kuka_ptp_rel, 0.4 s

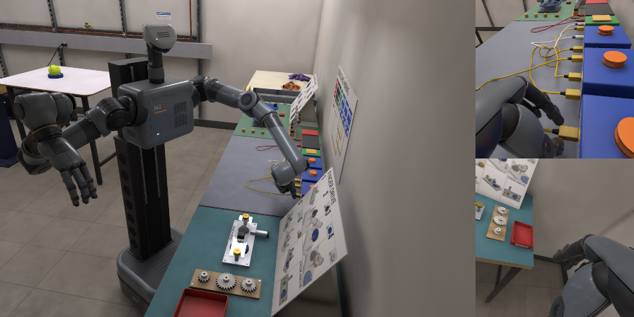R joints -19 64 60 123 83 -99 7, 370 -526 315, 0 0 -100, 100 0 0, 96, tips 17 -13 122, 29 106 123, 6 107 125, -18 107 121. L joints 93 21 -125 39 -72 95 8, 627 206 48, 33 39 -86, 84 -53 8, 4, tips 12 -35 122, 25 -64 125, 6 -45 64, -14 -42 56. Torso joints 617. Base. Camera 1127 -827 789, -54 70 -46, 78 63 4

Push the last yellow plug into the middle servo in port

R: PTP_REL {A1 -0.01, A2 -0.04, A3 0.04, A4 -0.02, A5 0.01, A6 -0.01, A7 -0.05}
L: PTP_REL {A1 5.93, A2 4.94, A3 1.56, A4 12.78, A5 0.58, A6 1.23, A7 6.09}
L: GRIP(17.2)
L: SET_thumb({thumb_x 3.1, thumb_y 7.2, thumb_z 1.3})
L: SET_index({index_x -0.8, index_y -2.6, index_z -0.2})
L: SET_middle({middle_x 0.0, middle_y 0.8, middle_z 7.9})
L: SET_ring({ring_x 0.2, ring_y 1.5, ring_z 7.7})
